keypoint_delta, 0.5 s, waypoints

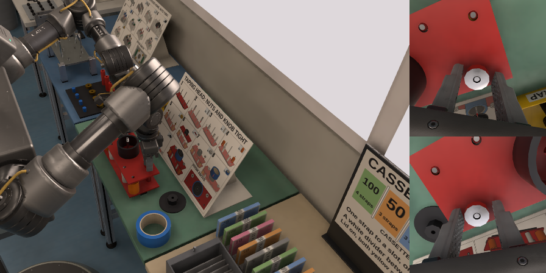R -128 963 940, -2 100 0, -30 -1 95, 36. L -222 963 1105, -1 100 0, 8 0 100, 36. Camera 1064, 4 66 75, 100 -6 0

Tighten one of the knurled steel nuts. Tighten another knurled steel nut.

R500500500514500506487500493 L499499500485500498515500500
